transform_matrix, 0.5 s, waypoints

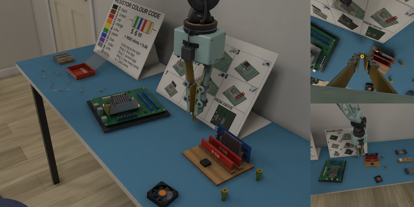R 684 -527 121, 0 0 -100, 19 -98 1, 14. Camera 75 -1125 632, 52 68 -51, 79 -61 0
matrix: 0.981 0.193 0.005 0.684 0.193 -0.981 -0.004 -0.527 0.004 0.005 -1.000 0.121; gripper: 0.014

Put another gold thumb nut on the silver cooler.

matrix: 0.954 0.299 -0.001 0.673 0.299 -0.954 0.000 -0.464 -0.001 0.000 -1.000 0.143; gripper: 0.010
